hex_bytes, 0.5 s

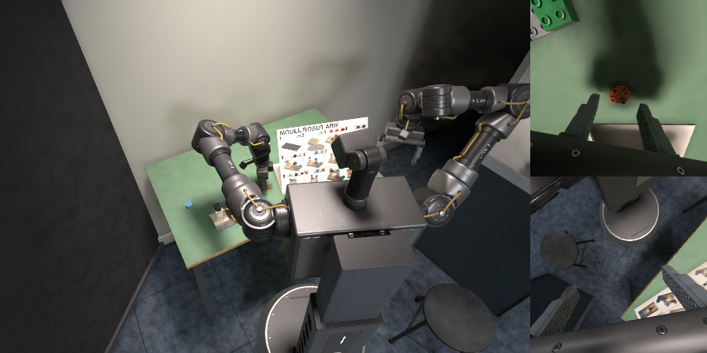R 448 853 818, -4 98 -21, -98 0 20, 110. L 16 1234 1036, 13 99 -1, 3 0 100, 50. Base. Camera 2022, 1 76 65, 100 -1 0

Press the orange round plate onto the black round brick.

80080080080080080000082481293A7F56D28008A7800800800
